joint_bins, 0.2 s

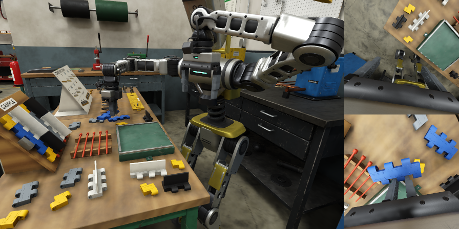R joints 87 70 -87 116 -91 90 -79, 387 -304 96, 1 0 -100, -82 -57 0, 19. L joints 123 48 -88 123 123 -100 78, 304 156 277, 0 0 -100, 0 -100 0, 110. Torso joints 404. Base. Camera 773 540 412, -64 -69 -34, -74 67 2

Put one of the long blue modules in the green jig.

127 125 129 139 128 129 168 0 128 128 128 128 128 128 128 255 128 128 128 128
